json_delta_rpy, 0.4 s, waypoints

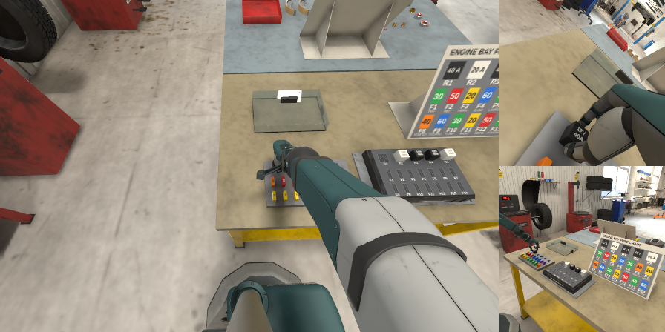R 45 544 43, 0 0 -100, 0 100 0, 13, tips 15 27 126, 15 66 127, 7 43 74. Base. Head 88 62. Camera -58 237 613, 2 47 -88, 100 -4 0

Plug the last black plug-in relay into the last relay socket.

{"arm": {"position": {"x": 0.1, "y": -0.8, "z": 9.1}, "rotation": {"roll": 0.0, "pitch": -0.2, "yaw": -0.1}, "grip": 0.00, "thumb": {"thumb_x": 1.1, "thumb_y": 14.1, "thumb_z": -4.1}, "index": {"index_x": 2.0, "index_y": -12.0, "index_z": -4.0}, "middle": {"middle_x": 0.1, "middle_y": 0.2, "middle_z": -5.1}}}
